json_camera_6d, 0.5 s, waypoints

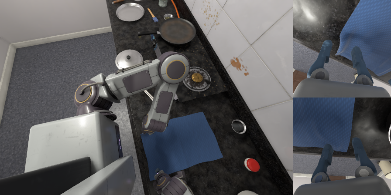R 73 396 572, 0 36 93, 58 76 -29, 40. L 14 178 656, 0 36 93, 58 76 -30, 40. Base. Camera 739, 0 -36 -93
{"right": {"position": [0.073, 0.396, 0.572], "rotation": [0.813, -0.542, 0.213, 0.582, 0.759, -0.291], "gripper": 0.040}, "left": {"position": [0.014, 0.178, 0.656], "rotation": [0.816, -0.537, 0.213, 0.578, 0.761, -0.296], "gripper": 0.040}, "base": [0.000, 0.000, 0.000]}

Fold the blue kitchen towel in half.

{"right": {"position": [0.152, 0.366, 0.567], "rotation": [0.323, -0.880, 0.348, 0.946, 0.302, -0.115], "gripper": 0.040}, "left": {"position": [0.093, 0.148, 0.650], "rotation": [0.334, -0.878, 0.342, 0.943, 0.314, -0.115], "gripper": 0.040}, "base": [0.000, 0.000, 0.000]}
